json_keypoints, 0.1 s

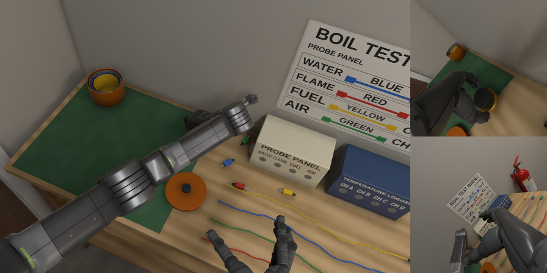R 414 59 358, 43 89 -18, 90 -44 -3, 96, tips 15 -12 123, 21 106 124, 4 106 125, -13 107 122, -28 104 102. L 616 402 54, 0 0 -100, 18 -98 0, 68, tips 15 -5 124, 23 -88 125, 7 -88 125, -10 -40 66, -21 -39 59. Base. Camera 218 -16 887, 40 40 -82, 78 -62 7
{"right": {"points": [363.1, -47.4, 379.5, 362.3, 84.4, 359.7, 466.5, 33.5, 356.4], "thumb": [14.9, -12.0, 123.1], "index": [21.1, 105.7, 124.2], "middle": [3.9, 106.2, 125.3], "ring": [-12.6, 106.7, 121.6], "little": [-28.2, 104.4, 102.2]}, "left": {"points": [615.7, 402.0, 173.6, 623.8, 359.2, 53.5, 608.1, 445.8, 53.8], "thumb": [14.7, -5.2, 124.1], "index": [23.3, -88.2, 125.2], "middle": [6.7, -88.0, 125.1], "ring": [-10.1, -39.9, 66.5], "little": [-21.1, -39.3, 59.4]}, "base": [0.0, 0.0, 0.000]}

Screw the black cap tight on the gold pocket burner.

{"right": {"points": [363.0, -47.3, 379.4, 362.2, 84.5, 359.6, 466.4, 33.6, 356.5], "index": [21.1, 105.6, 124.3]}, "left": {"points": [615.8, 401.8, 173.6, 622.9, 364.6, 53.4, 609.2, 440.0, 53.7], "thumb": [14.7, -11.2, 124.1], "index": [23.3, -82.2, 125.1], "middle": [6.7, -83.0, 125.1], "ring": [-10.2, -39.8, 66.5], "little": [-20.8, -39.3, 59.4]}, "base": [-0.1, 0.1, 0.000]}
